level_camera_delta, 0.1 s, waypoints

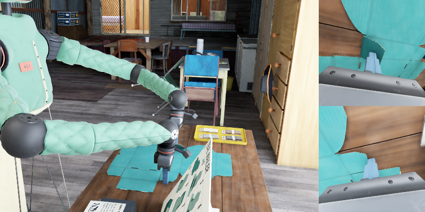R 32 634 1029, 0 100 0, -19 0 -98, 0. L 83 600 1315, -4 97 -23, -18 -23 -96, 0. Base. Camera 646, 0 30 95, 100 -1 0

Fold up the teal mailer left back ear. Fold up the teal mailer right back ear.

R500502502500500500500 L498524486509500498500 B500500500
